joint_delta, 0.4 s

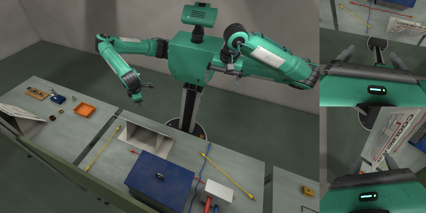R joints 115 36 -105 99 -56 100 -67, 519 -174 465, -32 -7 -94, 74 60 -30, 70. L joints 124 46 -80 104 125 -115 69, 451 220 666, 0 0 -100, 0 -100 0, 110. Torso joints 831. Base. Camera 1063 225 1138, -60 -30 -74, -43 90 -2

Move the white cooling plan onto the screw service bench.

R407497445368546443621500 L501499500499501499500500 T499 B500500500
